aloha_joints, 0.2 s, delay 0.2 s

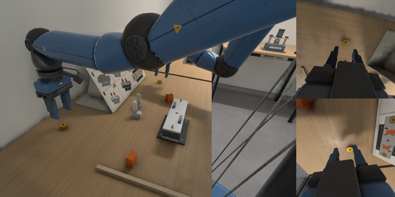R joints 22 10 102 0 -113 -112, 457 -368 70, -1 1 -100, 100 -1 -1, 46. L joints -10 51 37 0 -88 9, 689 110 80, -1 0 -100, -2 -100 0, 45. Torso joints 692. Base. Camera 292 459 426, 23 -82 -52, -95 -30 6
[-0.171, 0.883, 0.642, 0.003, -1.533, 0.149, 0.48, 0.388, 0.177, 1.789, 0.007, -1.973, -1.948, 0.49, 0.692, 0.000, 0.000, 0.000]

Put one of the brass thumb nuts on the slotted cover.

[-0.168, 0.932, 0.553, 0.003, -1.491, 0.146, 0.48, 0.436, 0.238, 1.730, 0.003, -1.973, -1.998, 0.49, 0.692, 0.000, 0.000, 0.000]
